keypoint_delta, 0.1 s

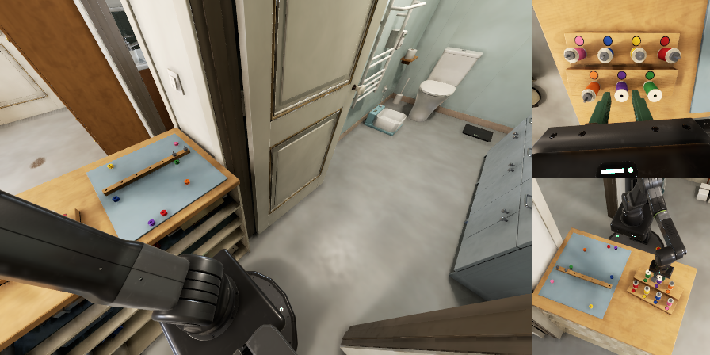R -726 418 183, 0 100 0, 74 0 67, 34. Base. Head -45 48. Camera 576, 0 74 67, 100 0 0

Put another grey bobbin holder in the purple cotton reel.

R527504540501500500501500500 B500500500
